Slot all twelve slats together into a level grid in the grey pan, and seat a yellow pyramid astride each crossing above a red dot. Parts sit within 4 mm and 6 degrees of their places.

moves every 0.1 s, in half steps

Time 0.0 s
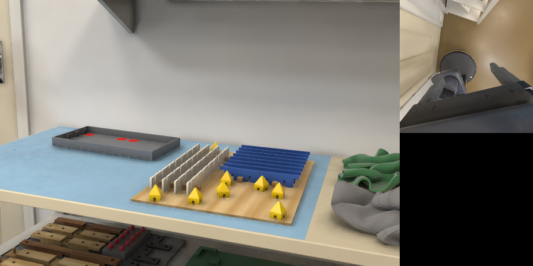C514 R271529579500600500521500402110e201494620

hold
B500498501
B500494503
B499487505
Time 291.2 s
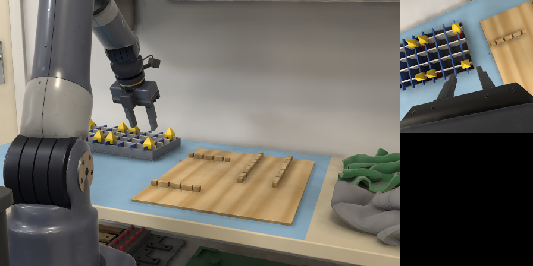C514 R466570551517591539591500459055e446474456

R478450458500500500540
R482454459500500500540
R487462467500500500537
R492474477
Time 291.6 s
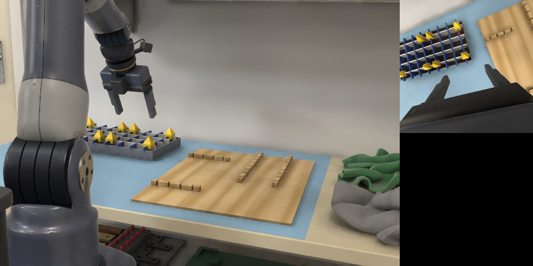C514 R462560543518590539591500459091e444470444

R495484486
R497492494
hold
hold
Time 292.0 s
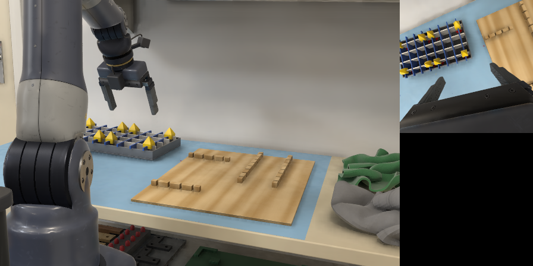C514 R461558541518590539591500459110e444470442

hold
hold
hold
hold
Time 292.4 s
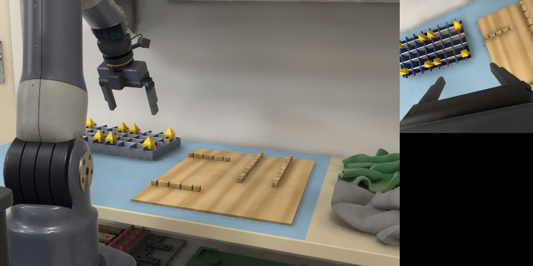C514 R461558541518590539591500459110e444470442

hold
hold
hold
hold
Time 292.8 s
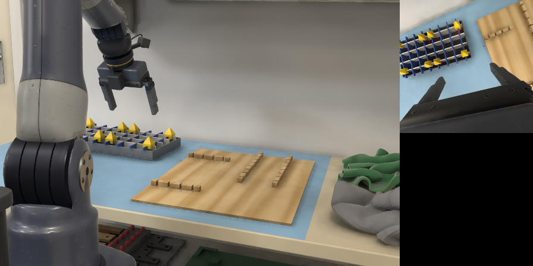C514 R461558541518590539591500459110e444470442

done
